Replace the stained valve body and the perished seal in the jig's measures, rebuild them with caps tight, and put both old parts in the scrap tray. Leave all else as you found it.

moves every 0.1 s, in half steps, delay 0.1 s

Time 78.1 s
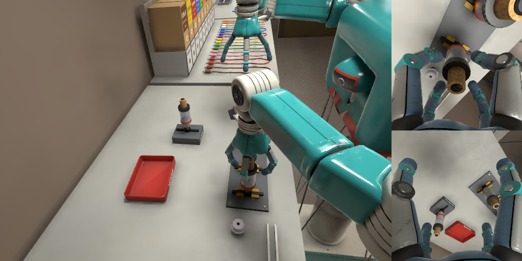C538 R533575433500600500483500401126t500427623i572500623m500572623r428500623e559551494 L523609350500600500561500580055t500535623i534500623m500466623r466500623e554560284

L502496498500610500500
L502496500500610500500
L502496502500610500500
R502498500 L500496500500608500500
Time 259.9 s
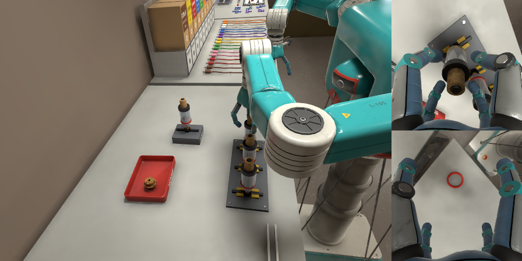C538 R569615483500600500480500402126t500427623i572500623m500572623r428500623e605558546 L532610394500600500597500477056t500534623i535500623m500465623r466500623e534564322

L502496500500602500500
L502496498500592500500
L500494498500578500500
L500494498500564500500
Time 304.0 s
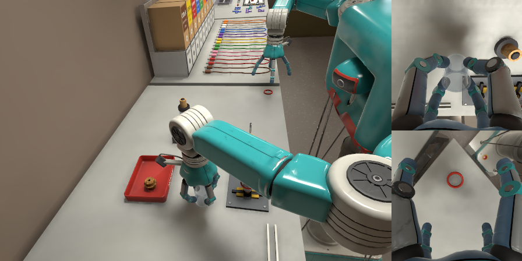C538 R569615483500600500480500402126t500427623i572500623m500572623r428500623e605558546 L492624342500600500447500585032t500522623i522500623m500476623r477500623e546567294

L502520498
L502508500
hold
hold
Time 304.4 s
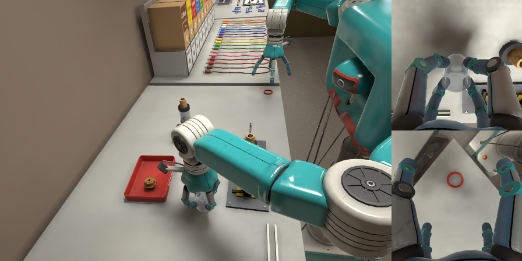C538 R569615483500600500480500402126t500427623i572500623m500572623r428500623e605558546 L492628342500600500447500585032t500522623i522500623m500476623r477500623e546568294

hold
L502498498
L500500498i488499495m500512495r512499495
L500504498
L502508500
L502508500
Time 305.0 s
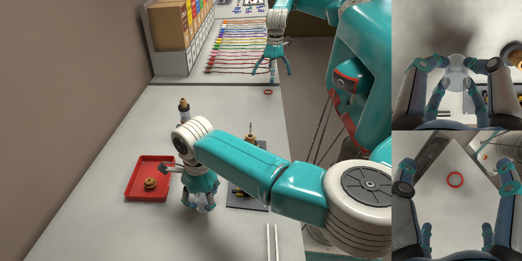C538 R569615483500600500480500402126t500427623i572500623m500572623r428500623e605558546 L492629342500600500447500585032t500522623i522500623m500477623r477500623e546569294

L502508498
L502506498
L502506498
hold
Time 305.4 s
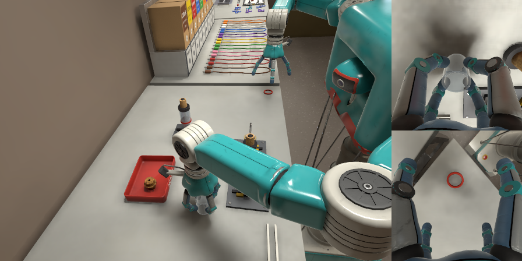C538 R569615483500600500480500402126t500427623i572500623m500572623r428500623e605558546 L492631342500600500447500585032t500522623i522500623m500477623r477500623e546570294

hold
Lt500494498i491499497m500509497r509499497
Lt500498499i497500499m500503499r503500499
Lt500501500i501500500m500499500r499500500
Lt500502500i502500500m500498500r498500500
Lt500503500i503500500m500497500r497500500
Lt500504500i504500500m500496500r496500500
Lt500508500i508500500m500493500r493500500
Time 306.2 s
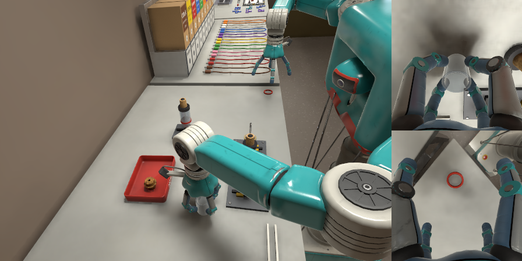C538 R569615483500600500480500402126t500427623i572500623m500572623r428500623e605558546 L492632341500600500447500585038t500525623i525500623m500474623r474500623e546570294

hold
hold
Lr498500500
hold
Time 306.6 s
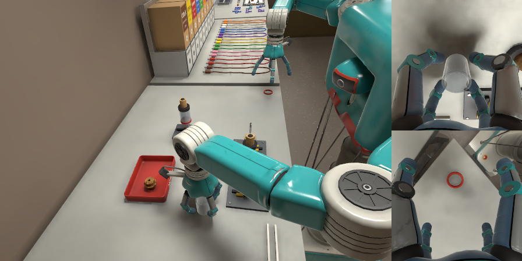C538 R569615483500600500480500402126t500427623i572500623m500572623r428500623e605558546 L492632341500600500447500585051t500532623i533500624m500468623r468500623e546570294

Lr499500500
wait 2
L500486500
L500476500
L502462500
L502452500
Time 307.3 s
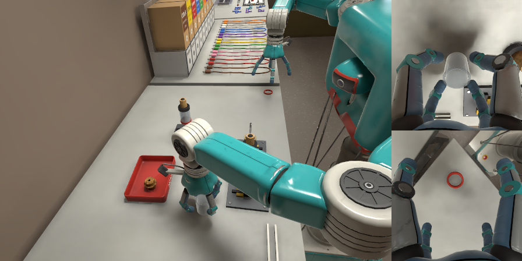C538 R569615483500600500480500402126t500427623i572500623m500572623r428500623e605558546 L492628341500600500447500585052t500532623i533500624m500468623r467500623e546568294

L502442500
L502434498
L500420500
L502412502
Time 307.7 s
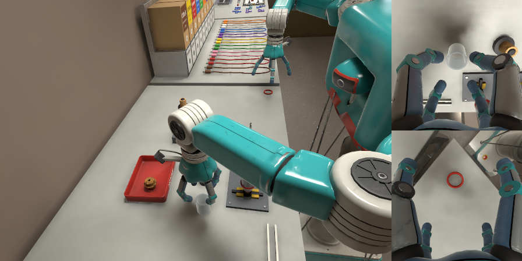C538 R569615483500600500480500402126t500427623i572500623m500572623r428500623e605558546 L492614341500600500447500585052t500532623i533500624m500468623r467500623e546562293

L507410509
L515416519
L532440538
L546468556
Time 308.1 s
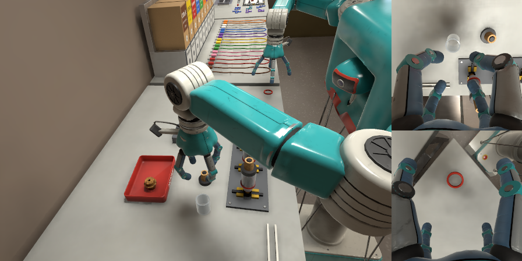C538 R569615483500600500480500402126t500427623i572500623m500572623r428500623e605558546 L495598346500600500447500585052t500532623i533500624m500468623r467500623e546555295

L554486568
L557494572e489492520
L557498572
L557498570
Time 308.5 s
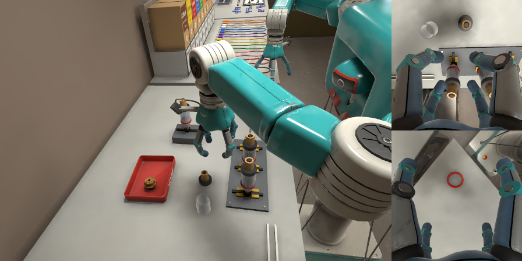C538 R569615483500600500480500402126t500427623i572500623m500572623r428500623e605558546 L507597361500600500447500585052t500532623i533500624m500468623r467500623e543554299

L557496572
L555494574
L554492576
L555494574
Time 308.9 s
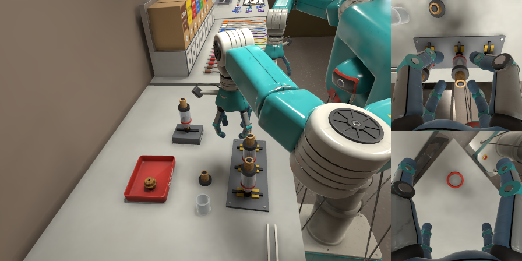C538 R569615483500600500480500402126t500427623i572500623m500572623r428500623e605558546 L518596377500600500447500585052t500532623i533500624m500468623r467500623e539554308

L557498574
L555506570
L546530556
L532554538
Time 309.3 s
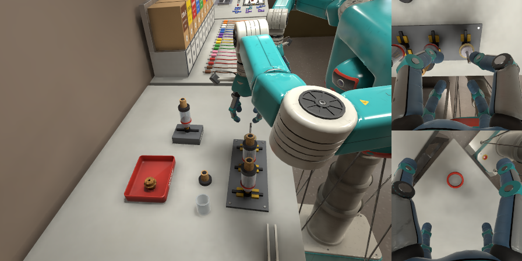C538 R570615483500600500480500402126t500427623i572500623m500572623r428500623e605558546 L529599391500600500447500585052t500532623i533500624m500468623r467500623e535555320

L517566519
L507564505
L502554498
L500544498
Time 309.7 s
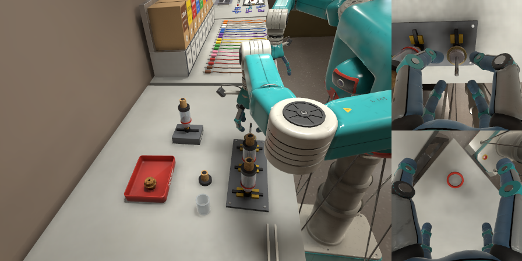C538 R569615483500600500480500402126t500427623i572500623m500572623r428500623e605558546 L532613394500600500447500585052t500532623i533500624m500468623r467500623e535563322

L502534500
L502524500
L502510500
hold
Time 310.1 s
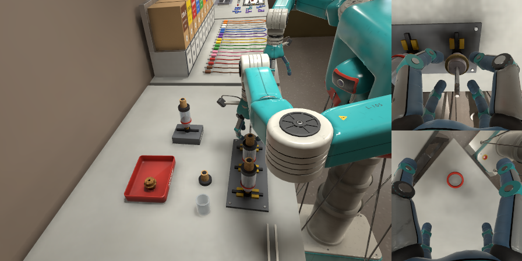C538 R569615483500600500480500402126t500427623i572500623m500572623r428500623e605558546 L532619394500600500447500585052t500532623i533500624m500468623r467500623e535566322

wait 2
L502498500
L502502498
L502506500
L502508500
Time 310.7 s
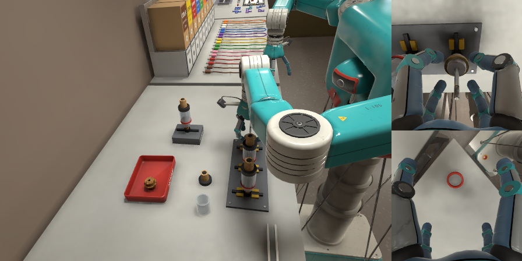C538 R569615483500600500480500402126t500427623i572500623m500572623r428500623e605558546 L532620394500600500447500585052t500532623i533500624m500468623r467500623e535567322

L502510500
L502510500
L502506500
L502502498
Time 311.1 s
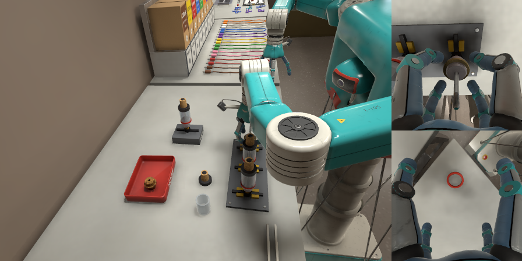C538 R569615483500600500480500402126t500427623i572500623m500572623r428500623e605558546 L532623394500600500447500585052t500532623i533500624m500468623r467500623e535568322

hold
hold
hold
L502498500
L500500500
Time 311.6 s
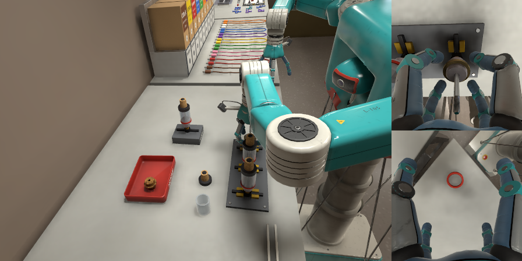C538 R569615483500600500480500402126t500427623i572500623m500572623r428500623e605558546 L532623394500600500447500585052t500532623i533500624m500468623r467500623e535569322

hold
hold
hold
Lt500491500i491500500m500508500r508500500
Lt500488500i487500500m500511501r512500500
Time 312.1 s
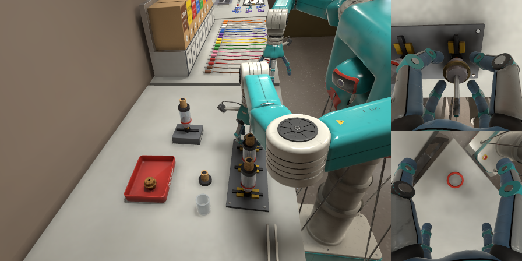C538 R569615483500600500480500402126t500427623i572500623m500572623r428500623e605558546 L532624394500600500447500585048t500530623i531500624m500469623r469500623e535569322

Lt500489500i488500500m500511501r512500500
Lt500496499i494500498m500505499r505500499
Lt500495497i491500496m500509496r508500496
hold
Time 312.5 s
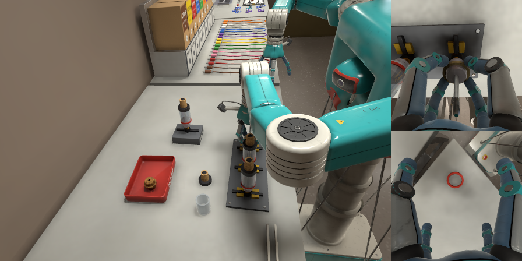C538 R569615483500600500480500402126t500427623i572500623m500572623r428500623e605558546 L532624394500600500447500585035t500523623i524500624m500475624r476500623e535569322

hold
Li492500497m500507497
hold
hold
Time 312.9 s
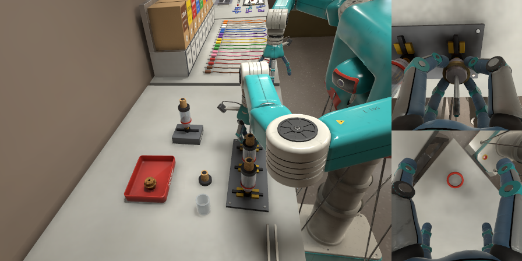C538 R569615483500600500480500402126t500427623i572500623m500572623r428500623e605558546 L532624394500600500447500585034t500523623i524500623m500475623r476500623e535569322

hold
L502494500
L502490500
L502488500
L502488500
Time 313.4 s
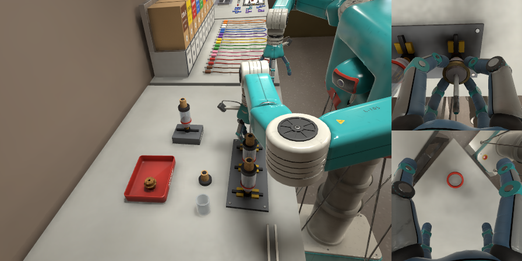C538 R569615483500600500480500402126t500427623i572500623m500572623r428500623e605558546 L532623394500600500447500585034t500523623i524500623m500475623r476500623e535568322

L502490498
L502490498
hold
L502494500
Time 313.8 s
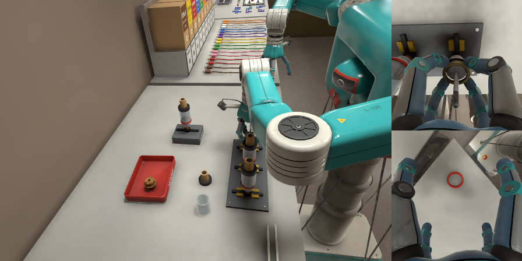C538 R569615483500600500480500402126t500427623i572500623m500572623r428500623e605558546 L532622394500600500447500585034t500523623i524500623m500475623r476500623e535568322

hold
hold
hold
L502488500
L502478500
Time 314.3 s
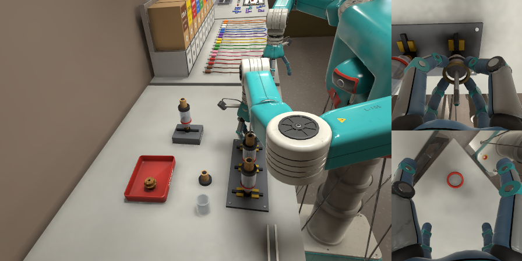C538 R569615483500600500480500402126t500427623i572500623m500572623r428500623e605558546 L532621394500600500447500585034t500523623i524500623m500475623r476500623e535567322

L502466500
L504458501
L502450500
L500442500
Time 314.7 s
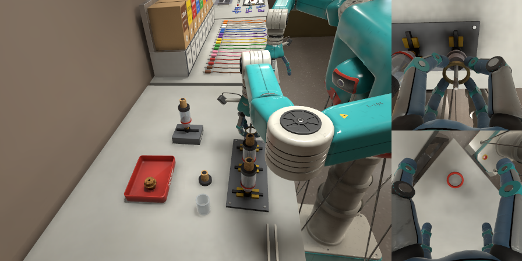C538 R569615483500600500480500402126t500427623i572500623m500572623r428500623e605558546 L532614394500600500447500585034t500523623i524500623m500475623r476500623e534563322

L494430497
L489424494
L467440491
L443466487
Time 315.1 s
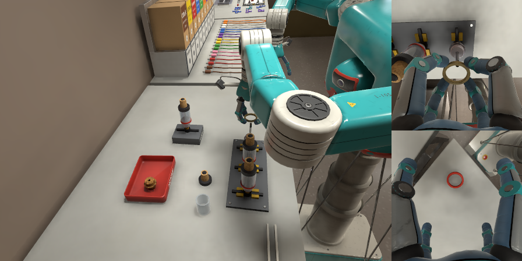C538 R570615483500600500480500402126t500427623i572500623m500572623r428500623e605558546 L530600393500600500447500585034t500523623i524500623m500475623r476500623e535555322

L428488484499500504500
L424502481501500508500
L426506480502500511500
L428506480502500511500
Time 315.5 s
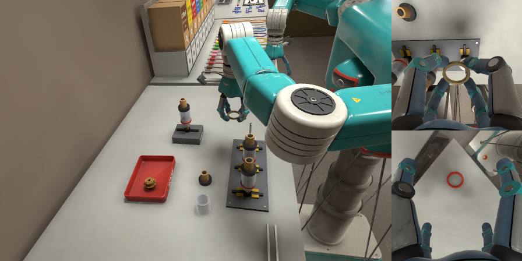C538 R569615483500600500480500402126t500427623i572500623m500572623r428500623e605558546 L514599390497600500447498585034t500523623i524500623m500475623r476500623e535555320

L426506482502500511500
L424506483500500510500
L426506484500500510500
L426506484502500511500
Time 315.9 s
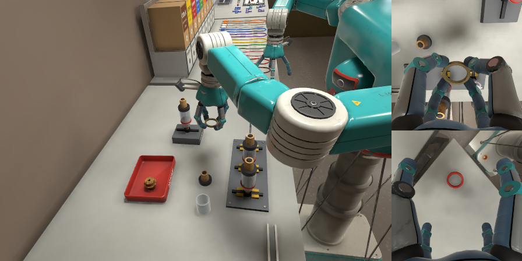C538 R569615483500600500480500402126t500427623i572500623m500572623r428500623e605558546 L498601386490599501447494585034t500523623i524500623m500475623r476500623e535556321

L426506482502500511500
L426506482502500511500
L428506484502500511500
L430506484500500512500
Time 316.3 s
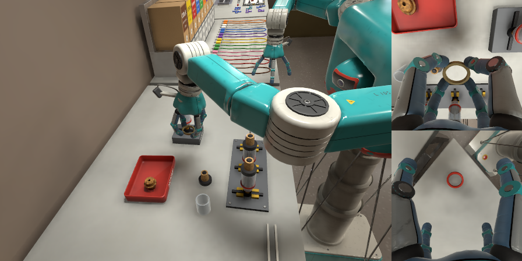C538 R569615483500600500480500402126t500427623i572500623m500572623r428500623e605558546 L481603382483598503448488585034t500523623i524500623m500475623r476500623e534558324

L430506484500500512500
L426508482502500511500
L426512480
L430522480
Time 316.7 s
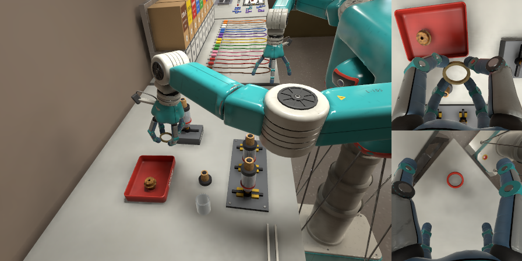C538 R569615483500600500480500402126t500427623i572500623m500572623r428500623e605558546 L465606379476597504449484584034t500523623i524500623m500475623r476500623e533559332

L450540486500500502500
L473558493
L490562496
L500556500i492501496r507501498
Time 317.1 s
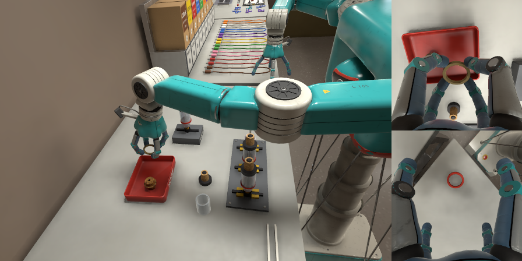C538 R569615483500600500480500402126t500427623i572500623m500572623r428500623e605558546 L455616376476597504449484584034t500523623i524500623m500475623r476500623e533565342

L502546500
L502540500
L500528500
L500520500
